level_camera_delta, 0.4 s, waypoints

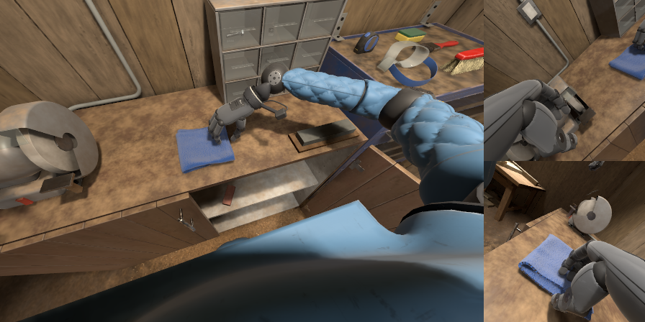R -50 402 343, -23 97 -7, -93 -24 -28, 33, tips 17 22 124, 26 72 124, 6 72 125, -15 72 121. L -411 150 79, 1 100 -7, 16 -7 -98, 34, tips 16 -22 123, 26 -72 125, 6 -72 124, -15 -73 121. Camera 1285, 0 84 53, 100 0 0

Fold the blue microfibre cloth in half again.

R501512499500500500499t500499500i500499501m500500500r500501500 L500500500t500500500i501500500r500500500
